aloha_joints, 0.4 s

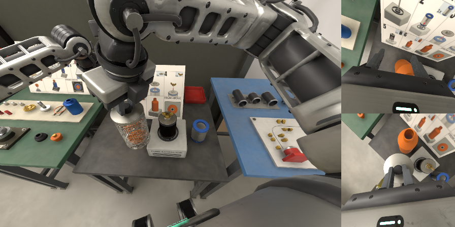R joints 102 20 -76 120 -92 91 64, 349 21 326, 31 22 -93, 60 -80 1, 23. L joints 86 27 -78 84 -111 81 43, 584 94 246, 41 -10 -91, -23 -97 0, 72. Torso joints 408. Base. Head -17 47. Camera 116 -24 521, 66 -21 -73, -30 -95 0
[1.506, 0.467, -1.364, 1.463, -1.943, 1.420, 0.745, 0.65, 1.777, 0.347, -1.330, 2.092, -1.600, 1.580, 1.124, 0.21, 0.408, 0.000, 0.000, 0.000, -0.303, 0.814]

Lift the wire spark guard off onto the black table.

[1.506, 0.468, -1.364, 1.463, -1.943, 1.420, 0.745, 0.65, 1.628, 0.214, -1.493, 1.984, -1.820, 1.432, 1.037, 0.00, 0.408, 0.000, 0.000, 0.000, -0.303, 0.814]
